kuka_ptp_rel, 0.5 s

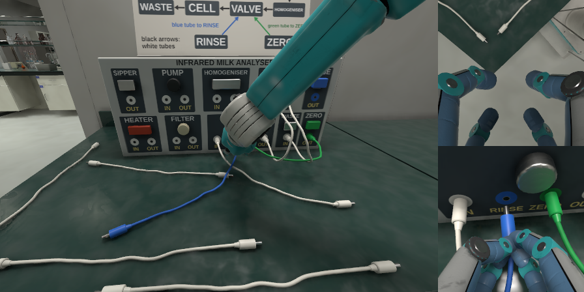R joints 98 16 -128 79 -142 52 86, 627 -92 58, 80 -7 -59, -48 -67 -56, 0, tips 0 -1 121, 6 0 124, 0 8 122, -9 0 122. L joints 93 87 -61 126 -62 98 -26, 330 300 333, 0 0 -100, 0 -100 0, 40, tips 0 27 123, 27 0 123, 0 -27 123, -27 0 123. Torso joints 435. Base. Head -5 26. Camera 168 -7 279, 90 -7 -44, -8 -100 0

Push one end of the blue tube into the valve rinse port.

R: PTP_REL {A1 -0.51, A2 -0.19, A3 0.04, A4 -2.21, A5 0.57, A6 -1.39, A7 -1.38}
L: GRIP(40.6)
